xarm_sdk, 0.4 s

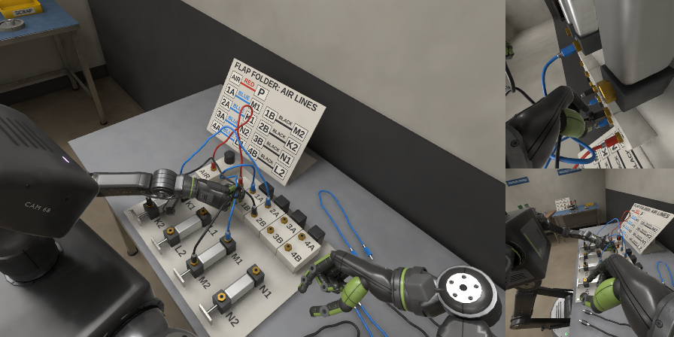R 267 -306 303, -60 38 -71, 53 85 0, 13, tips 15 27 124, 15 67 126, 7 43 74, -10 40 66, -22 39 59. L 511 44 84, 93 -16 -32, 18 98 2, 0, tips 12 -39 124, 16 -55 126, 6 -45 63, -11 -42 56, -22 -42 51. Base. Camera 15 -342 826, 58 40 -71, 61 -79 6
right.set_servo_cartesian([266.9, -305.8, 302.7, 179.9, -45.0, 147.8])
right.set_gripper_position(115)
right.move_thumb(14.8, 27.1, 124.0)
right.move_index(15.0, 66.9, 125.9)
right.move_middle(6.6, 43.2, 74.1)
right.move_ring(-10.3, 40.3, 66.4)
right.move_little(-21.5, 39.2, 59.4)
left.set_servo_cartesian([511.3, 43.9, 83.8, 176.1, 71.4, 165.9])
left.set_gripper_position(0)
left.move_thumb(11.9, -39.0, 123.9)
left.move_index(16.0, -55.1, 126.3)
left.move_middle(6.3, -44.8, 62.9)
left.move_ring(-10.5, -42.4, 56.1)
left.move_little(-21.6, -41.8, 51.2)
base.move(0.0, 0.0, 0.0)

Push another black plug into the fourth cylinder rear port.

right.set_servo_cartesian([268.7, -305.1, 302.5, 179.9, -45.1, 147.8])
right.set_gripper_position(116)
right.move_thumb(14.9, 26.9, 124.0)
right.move_index(14.9, 66.6, 125.9)
right.move_middle(6.5, 43.3, 74.2)
right.move_ring(-10.3, 40.3, 66.6)
right.move_little(-21.4, 39.2, 59.4)
left.set_servo_cartesian([511.0, 44.3, 83.3, 175.1, 69.9, 165.1])
left.move_thumb(18.0, -64.6, 111.9)
left.move_index(21.5, -27.1, 111.7)
left.move_middle(6.3, -44.8, 63.8)
left.move_ring(-10.5, -42.9, 57.1)
left.move_little(-21.2, -41.7, 51.0)
